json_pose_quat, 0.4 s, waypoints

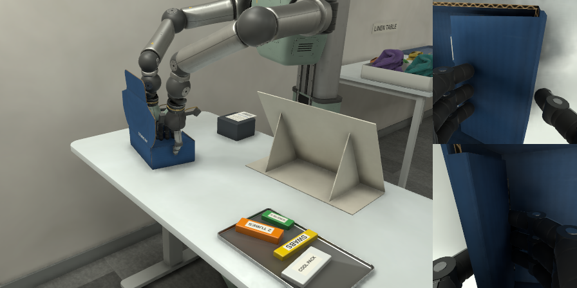R 562 -116 772, 3 -16 -99, -14 98 -16, 4, tips 0 -11 143, 23 11 145, 0 11 145, -23 11 144. L 527 107 829, 4 -33 -94, -12 94 -33, 63, tips 0 40 145, 23 -39 146, 0 -40 147, -23 -40 147. Base. Camera 822 1364 1361, -32 -87 -38, -94 34 2
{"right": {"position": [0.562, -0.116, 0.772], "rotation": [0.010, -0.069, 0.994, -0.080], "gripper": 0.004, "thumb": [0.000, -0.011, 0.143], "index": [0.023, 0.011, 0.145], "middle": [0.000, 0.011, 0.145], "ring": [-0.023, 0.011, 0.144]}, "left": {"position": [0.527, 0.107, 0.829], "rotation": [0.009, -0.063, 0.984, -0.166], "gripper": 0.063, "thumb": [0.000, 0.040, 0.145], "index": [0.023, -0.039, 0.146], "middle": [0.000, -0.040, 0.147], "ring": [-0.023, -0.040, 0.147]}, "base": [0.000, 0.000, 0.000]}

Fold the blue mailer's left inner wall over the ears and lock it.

{"right": {"position": [0.561, -0.118, 0.764], "rotation": [0.008, -0.069, 0.994, -0.083], "gripper": 0.000, "thumb": [0.000, 0.008, 0.134], "index": [0.023, 0.003, 0.142], "middle": [0.000, 0.003, 0.142], "ring": [-0.023, 0.005, 0.142]}, "left": {"position": [0.529, 0.105, 0.816], "rotation": [0.007, -0.063, 0.992, -0.108], "gripper": 0.061, "thumb": [0.000, 0.041, 0.145], "index": [0.023, -0.039, 0.147], "middle": [0.000, -0.038, 0.147], "ring": [-0.023, -0.038, 0.147]}}
